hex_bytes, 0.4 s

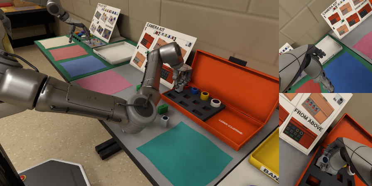R 208 514 843, 0 100 0, 80 0 60, 24, tips 15 28 134, 26 68 136, 7 69 135, -11 46 60. L -389 406 1229, 0 100 0, -85 0 -53, 104, tips 9 10 133, 25 -112 135, 6 -113 135, -11 -113 131. Base. Camera 585, 0 56 83, 100 0 0

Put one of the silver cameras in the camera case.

7FB80880D800800800E938008008008008008007F480880A800800800800800800800800800000800800800800800800800800800800800800800800800
